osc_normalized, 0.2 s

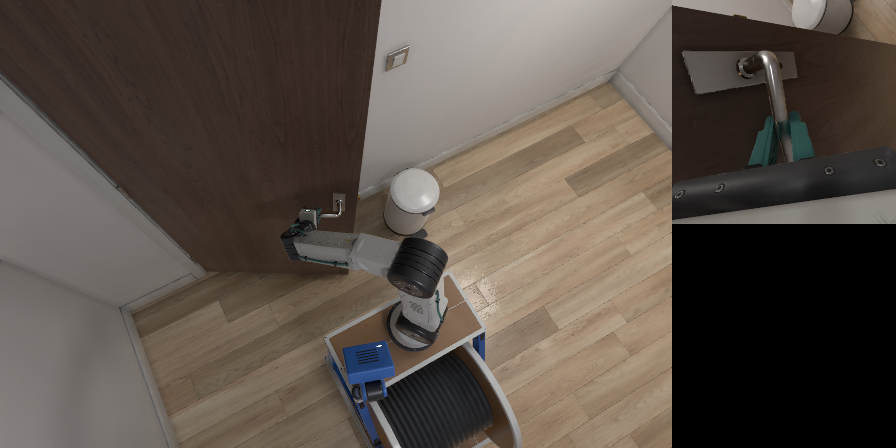R 693 98 1016, 51 -54 -67, -62 31 -72, 16. Camera 162 314 2413, 31 -17 -93, -46 -89 1

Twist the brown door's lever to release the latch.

[-0.008, 0.001, 0.001, 0.000, 0.000, 0.000, 1.00]
